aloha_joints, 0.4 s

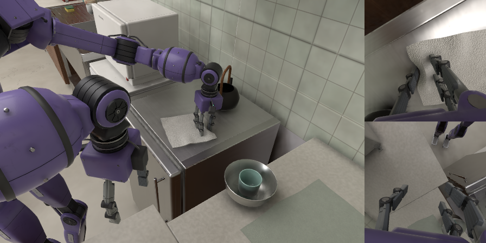R joints 86 66 -69 109 -87 88 -119, 499 -160 251, 0 0 -100, 0 100 0, 88. L joints 54 48 -34 55 63 -87 128, 608 383 22, -5 -3 -100, -87 -50 5, 39. Torso joints 535. Camera 693 -460 728, -16 76 -63, 98 21 0
[0.943, 0.835, -0.596, 0.964, 1.092, -1.511, 2.231, 0.31, 1.507, 1.158, -1.204, 1.901, -1.524, 1.537, -2.074, 0.69, 0.535]

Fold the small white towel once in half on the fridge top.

[0.918, 0.843, -0.591, 1.007, 1.094, -1.514, 2.260, 0.17, 1.510, 1.159, -1.203, 1.902, -1.524, 1.538, -2.073, 0.69, 0.535]
